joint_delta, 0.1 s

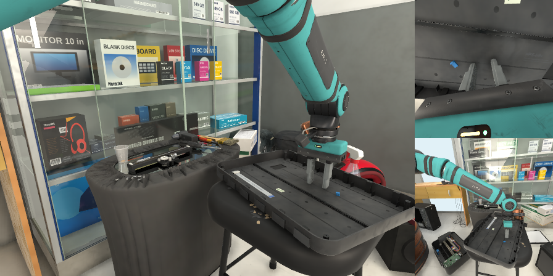R joints -4 55 66 0 59 4, 1068 70 477, 0 1 -100, 0 100 1, 31. Camera 412 -161 785, 68 68 -27, 70 -71 -3

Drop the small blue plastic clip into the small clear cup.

R505488504500509441500
